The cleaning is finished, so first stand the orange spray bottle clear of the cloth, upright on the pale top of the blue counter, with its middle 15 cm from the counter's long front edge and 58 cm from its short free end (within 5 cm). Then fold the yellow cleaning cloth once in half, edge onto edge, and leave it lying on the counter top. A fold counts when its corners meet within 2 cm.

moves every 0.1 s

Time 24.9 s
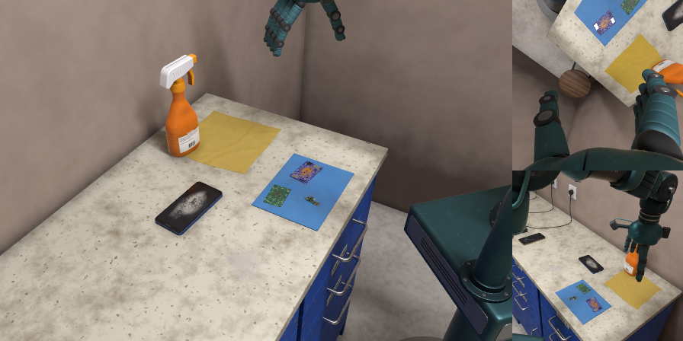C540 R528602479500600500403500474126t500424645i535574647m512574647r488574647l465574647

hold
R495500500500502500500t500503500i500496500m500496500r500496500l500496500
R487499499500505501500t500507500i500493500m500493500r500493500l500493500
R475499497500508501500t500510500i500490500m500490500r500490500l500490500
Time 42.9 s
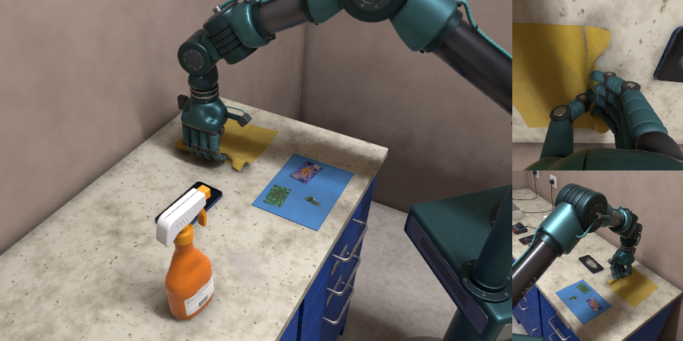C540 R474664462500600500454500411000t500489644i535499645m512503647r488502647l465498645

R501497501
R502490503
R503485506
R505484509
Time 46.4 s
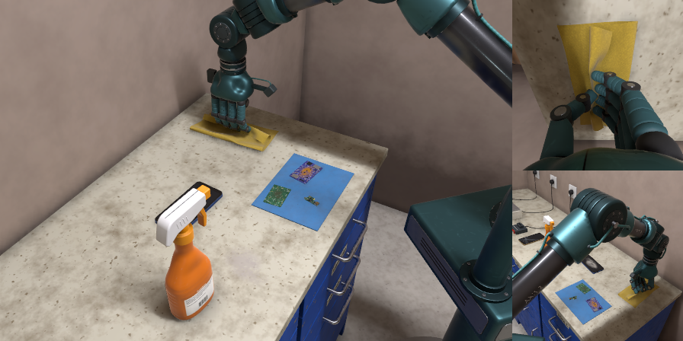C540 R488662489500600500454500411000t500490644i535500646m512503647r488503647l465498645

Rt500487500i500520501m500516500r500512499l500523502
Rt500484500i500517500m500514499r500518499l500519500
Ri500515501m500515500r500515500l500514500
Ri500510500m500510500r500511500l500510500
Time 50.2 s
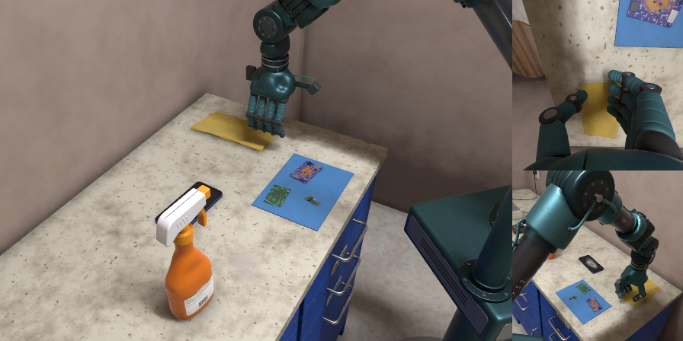C540 R512656479500600500454500411032t500474644i535524646m512524647r488524646l465524647

R504500491
R501500497
hold
hold
R495494505t500498500i500502500m500502500r500502500l500502500
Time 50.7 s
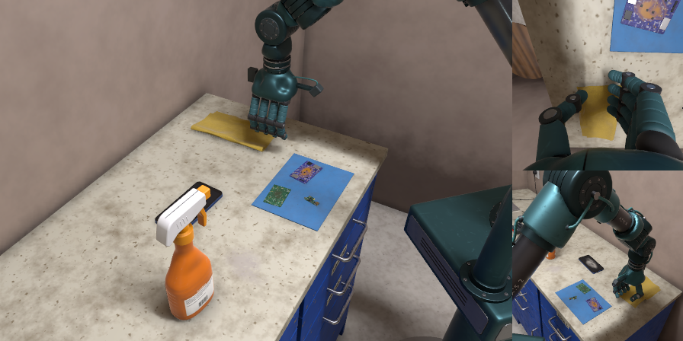C540 R513656478500600500454500411032t500474644i535524646m512524647r488524646l465524647

R490486511t500494500i500506500m500505500r500506500l500505500
R482480518t500491500i500509500m500509500r500509500l500509500
R475478523t500489500i500511500m500511500r500511500l500511500
R468480528t500487500i500512500m500512500r500512500l500512500
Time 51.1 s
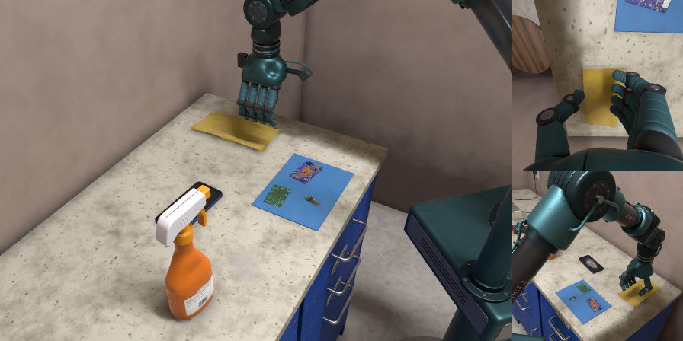C540 R505648485500600500454500411045t500468644i535531646m512531647r488532646l465531647

R463483529t500486500i500512500m500512500r500512500l500512500
R463487528t500486500i500512500m500512500r500512500l500512500
R466488525t500486500i500512500m500512500r500512500l500512500
R473491520t500487500i500511500m500511500r500511500l500511500
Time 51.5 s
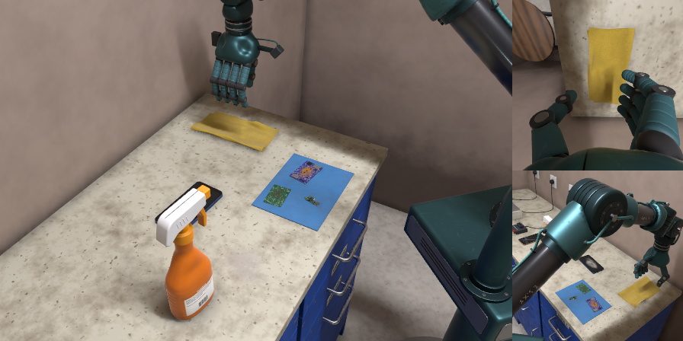C540 R490641497500600499454500411073t500455645i535545647m512545647r488545647l465545647

R482495513
R491498506
R497499502
hold
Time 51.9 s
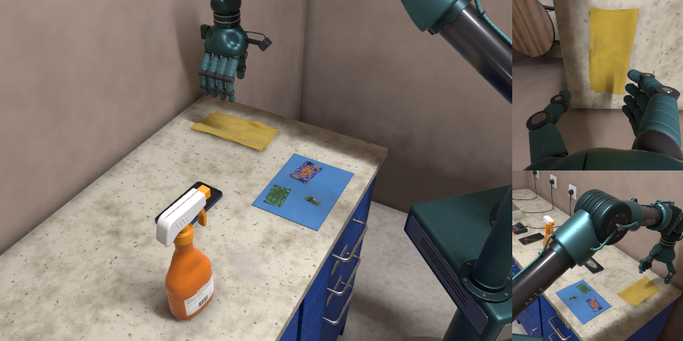C540 R486640500500600500454500411088t500446645i535552647m512552647r488552647l465552647

hold
hold
hold
hold
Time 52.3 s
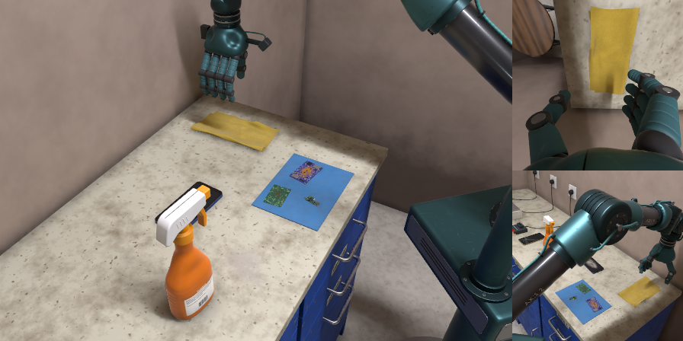C540 R486640500500600500454500411089t500446645i535552647m512552647r488552647l465552647

hold
hold
hold
hold
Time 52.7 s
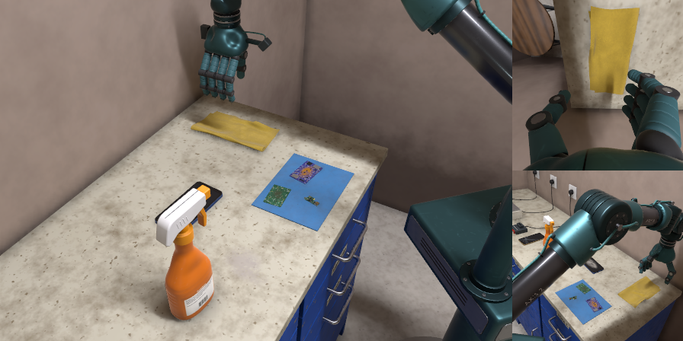C540 R486640500500600500454500411089t500445645i535552647m512552647r488553647l465552647

done
